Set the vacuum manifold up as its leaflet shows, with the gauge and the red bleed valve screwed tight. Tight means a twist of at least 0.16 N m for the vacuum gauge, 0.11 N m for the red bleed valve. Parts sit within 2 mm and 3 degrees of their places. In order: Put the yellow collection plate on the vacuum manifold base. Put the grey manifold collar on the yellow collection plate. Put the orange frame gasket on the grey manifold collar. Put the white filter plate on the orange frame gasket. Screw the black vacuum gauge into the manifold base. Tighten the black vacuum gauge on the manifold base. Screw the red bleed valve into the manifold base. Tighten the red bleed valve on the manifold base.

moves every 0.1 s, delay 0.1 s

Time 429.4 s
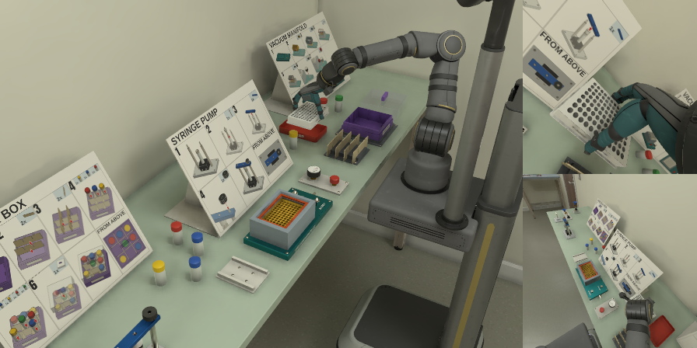C534 R535701632501600501416501554078t513492604i518581605m504582605e634650638

R484504434
R483504435
R483505435500499500500
R483505435
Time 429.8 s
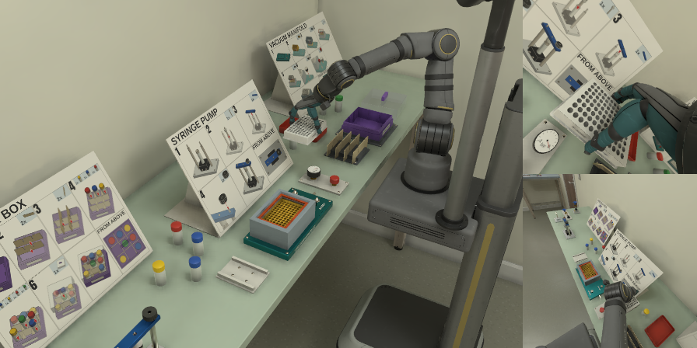C534 R531703611503600500416502553078t513492604i518581605m504582605e626644628

R483505435
R483505435
R483504436499499500500
R483504436e494506408
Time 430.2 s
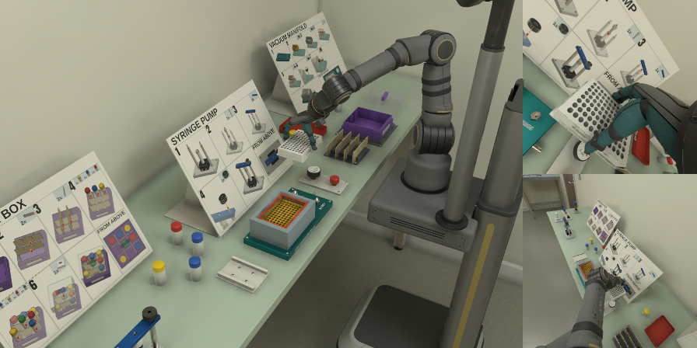C534 R526705591504600501415503553078t513492604i518581605m504582605e618640610

R482505436e492514417
R482508436e487520431
R483512436500499499500e483523442
R484513436
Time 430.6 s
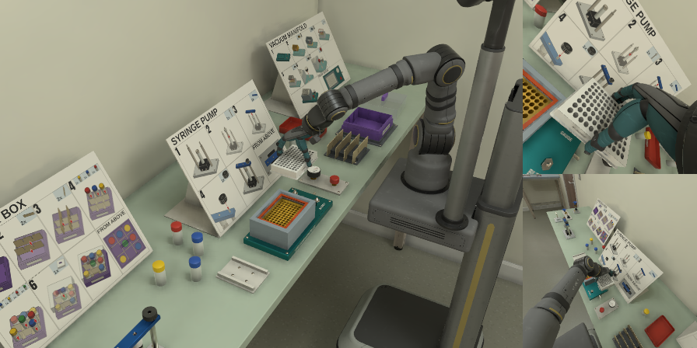C534 R521706571503600501415503552078t513492604i518581605m504582605e616642583

R485513436
R486513439
R488511448
R491509459e487525473
